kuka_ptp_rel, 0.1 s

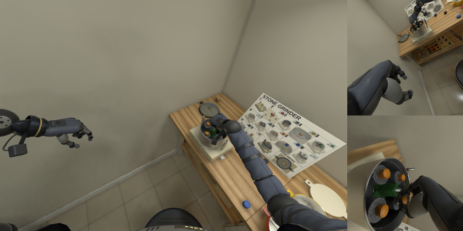R joints 15 23 -19 91 9 -53 -24, 607 -278 148, 32 -44 -84, 82 57 1, 7, tips 15 31 123, 15 61 125, 7 45 63, -10 43 56, -22 42 51. L joints 42 99 -57 121 112 -42 -39, 389 361 332, 0 -1 -100, -64 76 -1, 19, tips 15 -23 124, 15 -71 125, 6 -43 74, -10 -41 66, -21 -39 60. Torso joints 880. Base. Head 0 49. Camera 127 1 789, 66 0 -75, 0 -100 0

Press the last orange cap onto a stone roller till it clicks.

R: PTP_REL {A1 -0.02, A2 0.11, A3 0.04, A4 0.19, A5 0.10, A6 -0.13, A7 -0.01}
R: GRIP(0.0)
L: PTP_REL {A1 0.00, A2 0.05, A3 -0.03, A4 0.04, A5 0.04, A6 0.04, A7 -0.04}
L: GRIP(18.4)
